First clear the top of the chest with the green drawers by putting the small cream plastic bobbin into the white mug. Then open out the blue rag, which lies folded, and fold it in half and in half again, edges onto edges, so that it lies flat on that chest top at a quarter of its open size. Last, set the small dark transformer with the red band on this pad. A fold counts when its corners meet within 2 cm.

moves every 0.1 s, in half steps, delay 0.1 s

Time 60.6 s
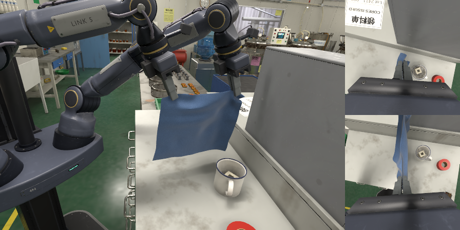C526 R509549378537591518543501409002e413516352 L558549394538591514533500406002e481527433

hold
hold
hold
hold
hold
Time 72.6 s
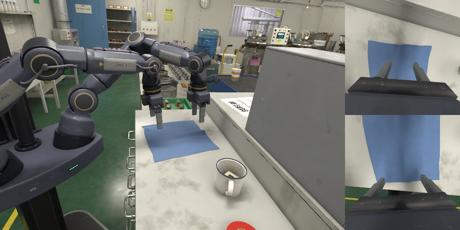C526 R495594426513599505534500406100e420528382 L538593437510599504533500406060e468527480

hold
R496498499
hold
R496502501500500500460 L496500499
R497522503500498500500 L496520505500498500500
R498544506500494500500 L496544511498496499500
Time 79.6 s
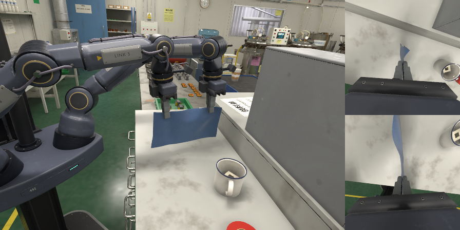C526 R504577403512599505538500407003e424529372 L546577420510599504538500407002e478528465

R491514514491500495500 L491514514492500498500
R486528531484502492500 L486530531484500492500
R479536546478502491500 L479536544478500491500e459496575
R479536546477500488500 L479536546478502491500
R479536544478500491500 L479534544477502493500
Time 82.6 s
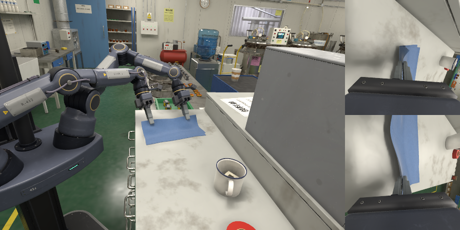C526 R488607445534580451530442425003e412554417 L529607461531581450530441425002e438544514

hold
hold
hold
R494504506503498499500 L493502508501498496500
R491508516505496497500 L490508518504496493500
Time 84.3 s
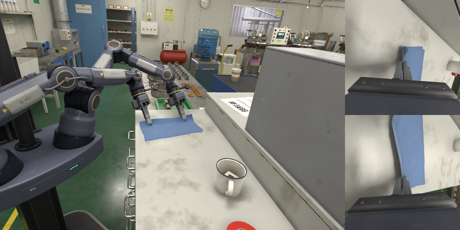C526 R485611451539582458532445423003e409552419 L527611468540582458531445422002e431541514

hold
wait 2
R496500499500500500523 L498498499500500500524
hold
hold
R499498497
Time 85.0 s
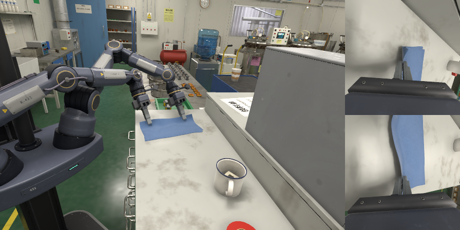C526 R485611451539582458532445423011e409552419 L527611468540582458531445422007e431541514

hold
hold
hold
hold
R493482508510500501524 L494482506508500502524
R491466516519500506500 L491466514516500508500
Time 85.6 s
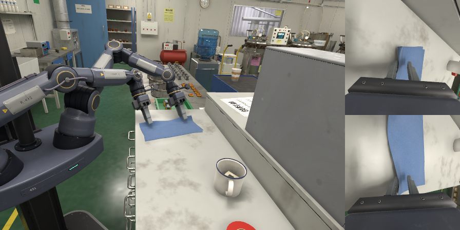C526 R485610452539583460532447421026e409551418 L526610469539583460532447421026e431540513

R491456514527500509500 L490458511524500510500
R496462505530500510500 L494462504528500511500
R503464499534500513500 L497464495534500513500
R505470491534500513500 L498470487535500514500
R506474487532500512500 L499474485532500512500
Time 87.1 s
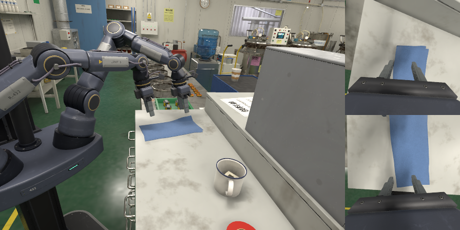C526 R486600453523597498537490408050e415534401 L526600468523597498537490408043e442519493

R501528503513500506500 L506536508513500504460
R498526506511500504464 L498532514511500504471
R496524505508500502500 L492528518510500503500
R495524503506500502500 L489526520506500502500
R495526503 L490522518
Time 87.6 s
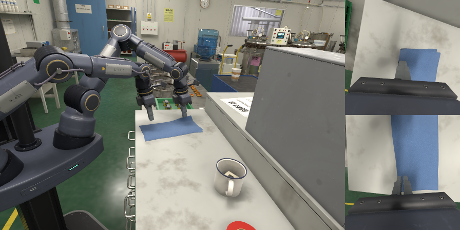C526 R487607454519598507537499407000e417536398 L527609472520598507537499407000e447522493

R495528503 L491520516
R495530503 L491518514
R496522501 L492512510
R496512499 L495506503
R498500499 L496500499
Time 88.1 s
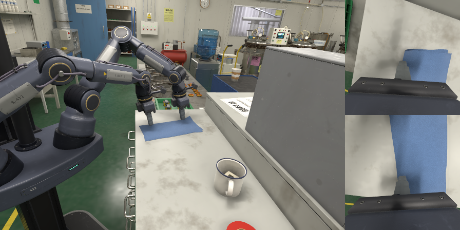C526 R486614455519598507537500407000e418537399 L525614475520598507537500407000e447523495

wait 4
R496498501
hold
hold
hold
L501498503
L507498504
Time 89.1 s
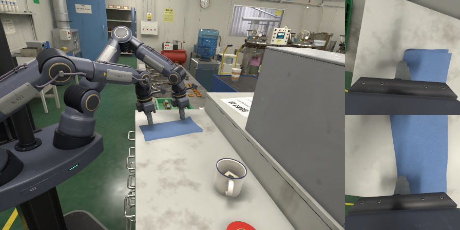C526 R486614455519598507537500407000e418537399 L525614475520598507537500407000e447523495

R498500499 L513500506
R498502499 L515500505
R498502499 L515500507
R498502499 L513500506
L509498505
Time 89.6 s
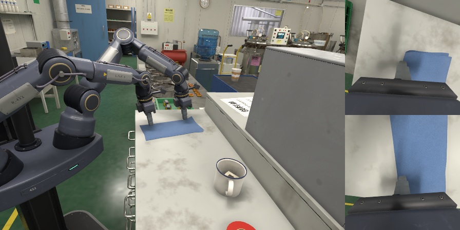C526 R486614455519598507537500407000e418538399 L529614477519598507537499407000e449526496

R496502499 L505498504
hold
hold
hold
R496472499 L496470499500500500540
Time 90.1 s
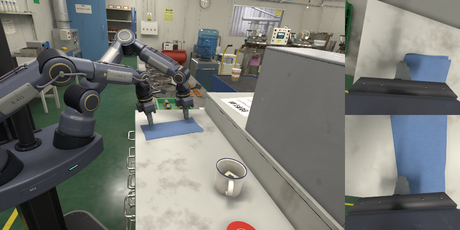C526 R486614455519598507537500407000e418538399 L530614477519598507537500407000e450526496

R492444491 L495444496500498500540
R476428463501506503500 L490438491500488500540
R460434428501512504500 L483450486497474501540
R448438401501516504500 L481464481495464503540
R439444385498518506500 L479472480495460503540
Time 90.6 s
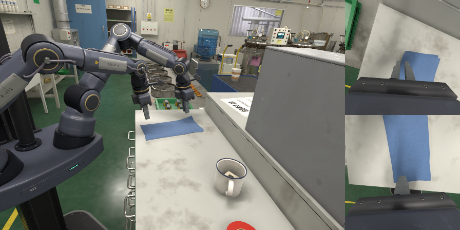C526 R480599442518598507531501405000e412522388 L528602475517598508552498414026e446519490

R435448378498520508500 L477478480495458503540
R436450380499520508500 L477478480495456503529e495486484
R436450382499520508500 L475480479493458502500
R436450380499520508500 L475480479493458502500
R435450378498520508500 L475482479494458504500
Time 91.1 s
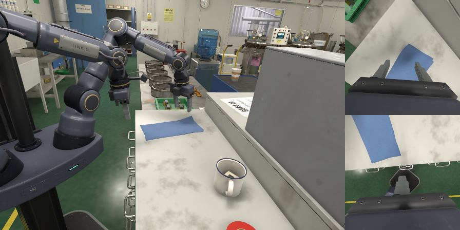C526 R464586411513599504513502401000e395504366 L523597470512599509580496441069e444514485

R435454378498520508500 L476484475494456504500
R435460378499520508500 L476486475493454502500
R434466375499520508500 L473488474493450502500
R432474374498520508500 L471488474492448504500
R430478372498520508500 L470490471492444504500
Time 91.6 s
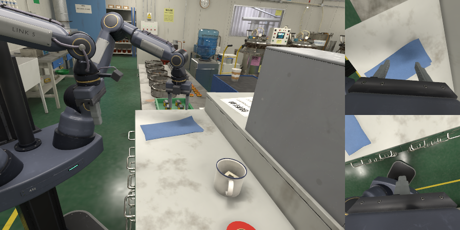C526 R448576379507600502496502400000e374497348 L517593463505600506598496480069e442509479

R431478370499522508500 L470494471492444504500
R432480373499522508500 L470496469492444504500
R437482383498520508500 L473496472492448504500
R444484395498516506500 L476496475495456503500
R458486423499512504500 L482498484495468503500
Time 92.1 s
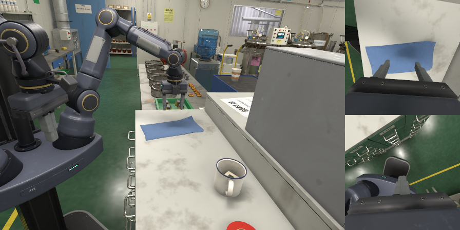C526 R432571348501600501478501402000e355498337 L510593456500600502596499528069e439506473

R473492449499508504500 L487498489497478501500
R486496479
hold
hold
L498498499498500499500
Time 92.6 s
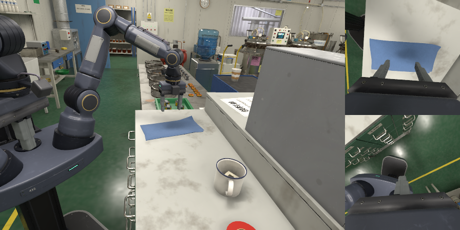C526 R429570342500600500475500403000e351498336 L509593454500600501593500537069e438505472

Le501504509
L497498501500500500500
hold
hold
L501522498
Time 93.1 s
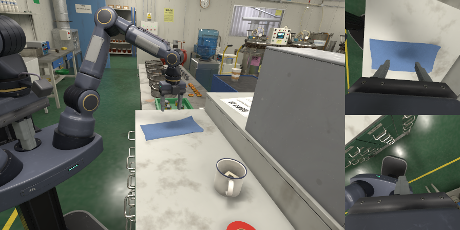C526 R429570342500600500475500403000e352498336 L509593454499600500593501537069e438505474

L504548499500498500500
L506564502500496500500
L508562502
L502554501501498498500
L500542500
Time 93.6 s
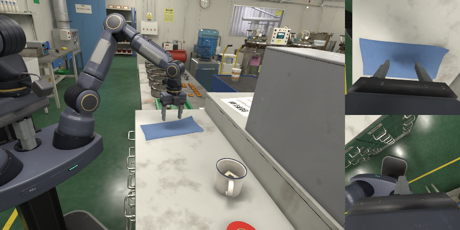C526 R429570342500600500475500403000e352498336 L511607455500600500592500539069e446512480

L498536499
L498532499
L498520499
hold
hold
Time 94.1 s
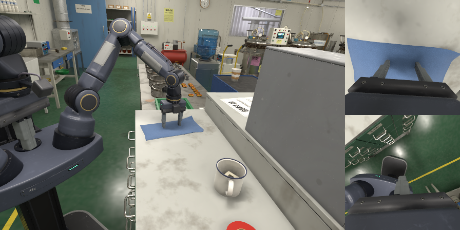C526 R429570342500600500475500403000e352498336 L511614454500600500592500539069e450515483

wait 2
L496502501
L496504501
L498504499
L498506499
hold
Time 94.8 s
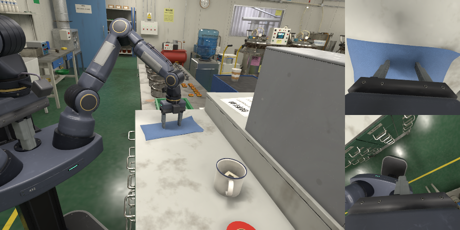C526 R428570342500600500475500403000e352498336 L511614454500600500592500539069e450515483

hold
L497506501500500500490
L498504499500500500490
L498504499500500500490
L498504499500500500490
L496504501498500499490
L497504501498500499490
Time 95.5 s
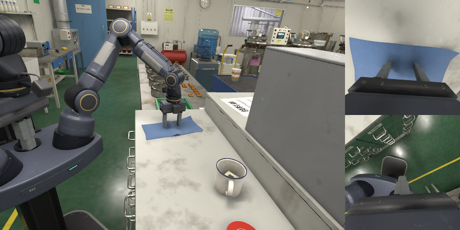C526 R429570342500600500475500403000e352498336 L511614454500600500592500539060e450515483

L498502499500500500490
L498504499500500500490
L496504501500500500490
L496504501500500500490
L498504499500500500490
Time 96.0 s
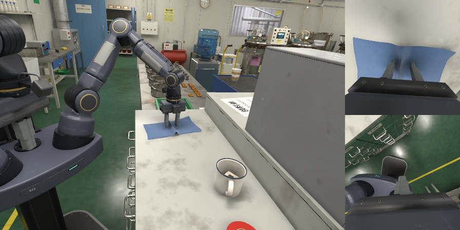C526 R429570342500600500475500403000e352498336 L511614454500600500592500539034e450515483

L498504499500500500490
L497502501500500500490
L497504501500500500490
L497504501500500500490
L497504501500500500493
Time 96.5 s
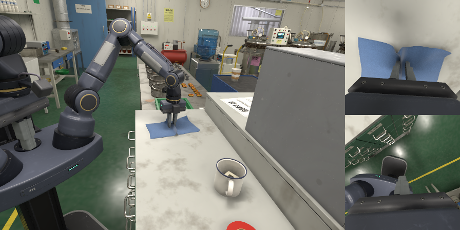C526 R429570342500600500475500403000e352498336 L511614454500600500592500539012e450515483

L496504501500500500494
hold
L498504499
hold
L497504501
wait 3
L497476501
L497448501
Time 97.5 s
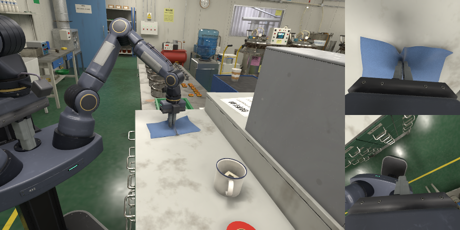C526 R429570342500600500475500403000e352498336 L511614454500600500592500539003e449514482

L498424499500500500495
L498414499
L500410500
L505412504
L520422509
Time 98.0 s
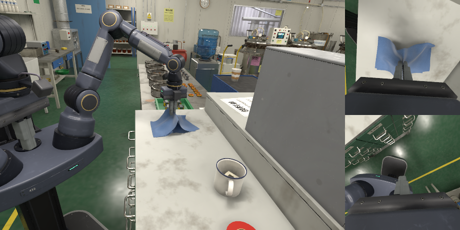C526 R429570342500600500475500403000e352498336 L511593455500600500592500539002e440506474

L535440516
L549458523e537530533
L556472527
L561480526
L563480527
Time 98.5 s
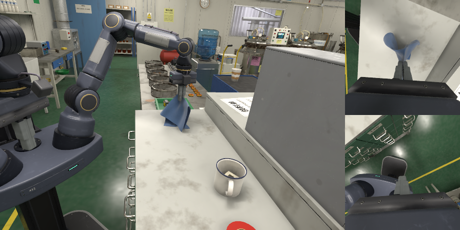C526 R429570342500600500475500403000e352498336 L523581460500600500592500539002e449513480

L563480527
L561482526
L551484523
L539488517
L520492509
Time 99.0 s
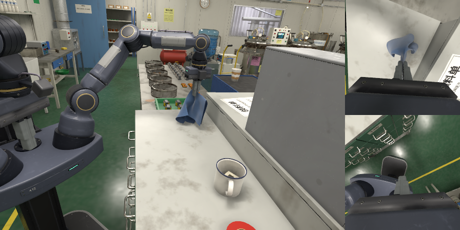C526 R429570342500600500475500403000e351498336 L539577467500600500592501539002e463523481

L506496502
hold
hold
hold
hold
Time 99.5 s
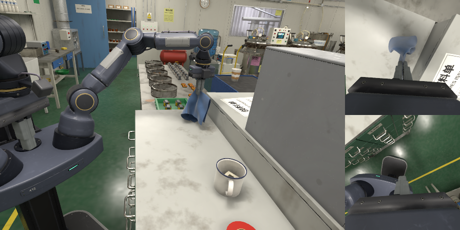C526 R429570342500600500475500403000e351498336 L541576467500600500592500539002e464523481

hold
hold
hold
hold
hold
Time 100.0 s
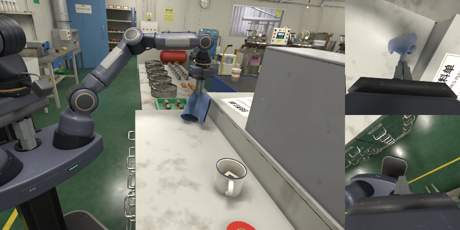C526 R429570342500600500475500403000e351498336 L541576467500600500592500539002e464523481

hold
hold
hold
hold
hold
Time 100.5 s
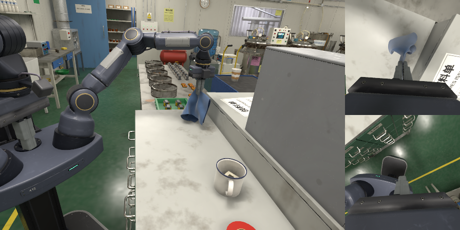C526 R429570342500600500475500403000e351498336 L541576467500600500592500539002e464523481

hold
hold
hold
hold
hold
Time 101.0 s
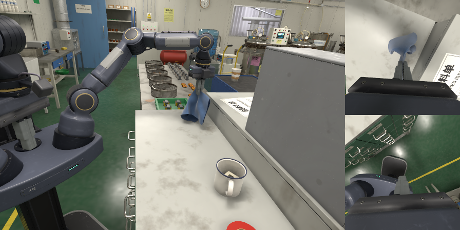C526 R429570342500600500475500403000e351498336 L541576467500600500592500539002e464523481

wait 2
R498500499500500500540 L492496499
R506502508501496498540 L475496494
R513502517500492494540 L452494486
R520504528501488492540 L430492481
R524506531501484492540 L417490477e427450493
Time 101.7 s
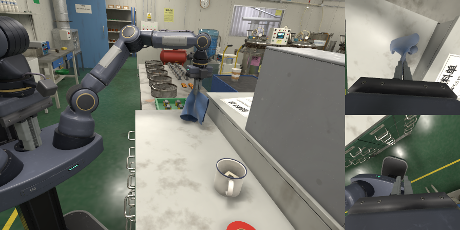C526 R431571343501600500477501403015e352498336 L536576466500600500592500539002e459520481

R529506535501482490500 L411492475
R529504535501484490500 L411492475
R529506535501484490500 L412492473
R527506532501484490500 L412492473
R529506535501482490500 L414494468
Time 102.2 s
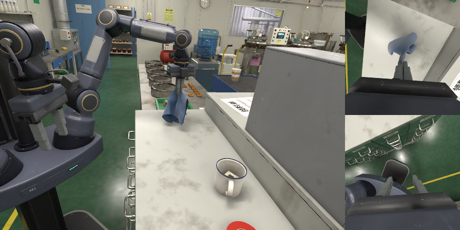C526 R439573353510599502493503400055e358497338 L512574459500600500592500539002e433501466

R531508540500480487500 L418494462
R535514547500478487500 L430496456
R536518556501476485500 L445498450
R540522564501474484500 L464502442e469496458
R543528569501472484500e537498523 L477502436e485498476
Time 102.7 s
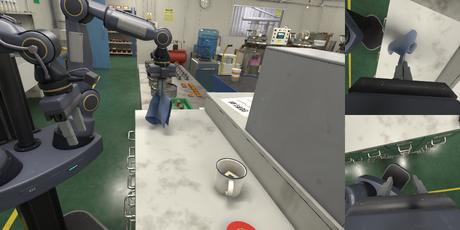C526 R449576366520598505513503401055e366497340 L495574447500600500592500539002e418495443

R541530566503470484500 L491504432e500498494
R538528565503472484500 L499506432e510500503
R531524554501478485500 L502504442e513502504
R524516542501484490500 L502502456e511502504
R513508525500490494500 L498500474
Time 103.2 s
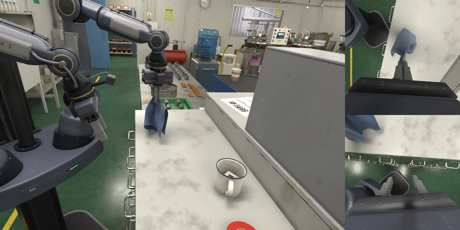C526 R459584382530594512536500407055e375498346 L494576431500600500592500539002e420495443

hold
hold
hold
hold
hold
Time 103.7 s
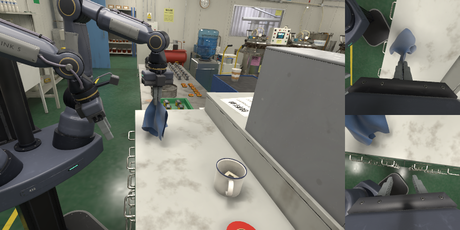C526 R460585384532594513539500408055e376498346 L494576429500600500592500539002e420495443

hold
hold
hold
hold
hold
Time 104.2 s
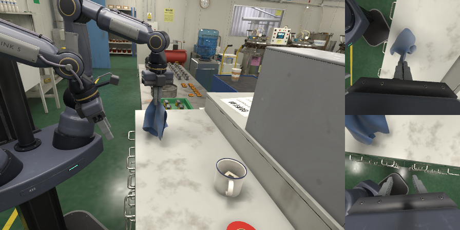C526 R460585384532594513539500408055e376498346 L494576429500600500592500539002e420495443

hold
hold
hold
Le505500523
Le510504545
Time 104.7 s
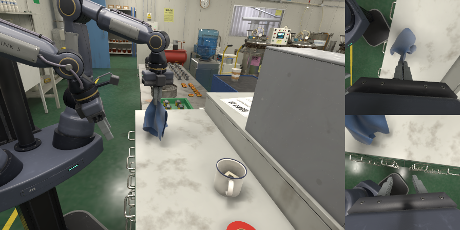C526 R460584384532594513539500408055e376498346 L494576429500600500592500539002e420495443

Le514506555
Le514508549
Le513508544
Le512508535
Le510506527
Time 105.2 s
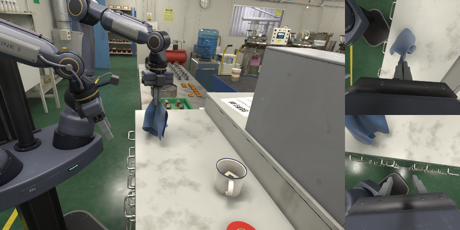C526 R460585384532594513539500408055e376498346 L494576429500600500592500539002e423497457

Le510506522
hold
Le508504515
hold
Le506504515
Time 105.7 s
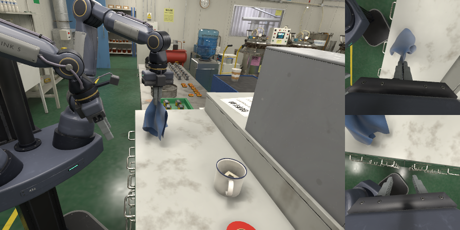C526 R460584384532594513539500408055e376498346 L494576429500600500592500539002e425498461

hold
hold
Le505504510
R503500505 L501502503499500502500
R517502520 L513516504498502508500
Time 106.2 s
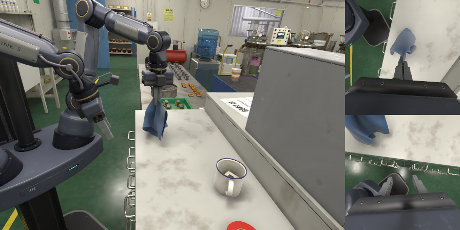C526 R460585384532594513539500408055e376498346 L494576429500600500592500539002e427499463

R533504534 L527530513493500515500
R543506543502498501500 L535538516492500518500
R545508548 L537538516492500518500
R548508552 L539538517492500518500e574524499
R551508555 L539536517491500520500
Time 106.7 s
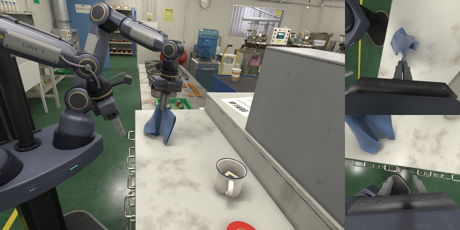C526 R470586394531594514540501408055e389501354 L503584432486599494591516539002e444504464

R553510555 L537532516491500520500
R550512554 L534532518491500520500
R541512547 L531530514492500518500
R536512539 L526528511492500516500
R533514534 L524528510493500515500
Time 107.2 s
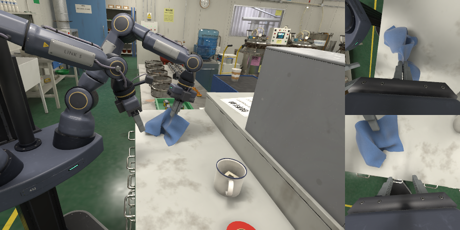C526 R482589407531594514540501408055e400506362 L512593436469594487587534537002e459511465

R533516534 L524528510493500515500
R534516537 L523530512492500516500
R532514536 L522528511494500517500
R529512533 L520524509495500515500
R521510526 L517520506496500511500
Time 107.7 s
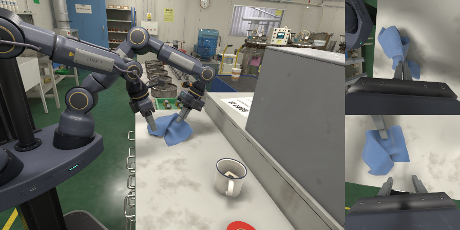C526 R493594417531594514540501408055e410515371 L519601440454587481580550534002e474525466

R510506514
hold
L496496501
hold
hold
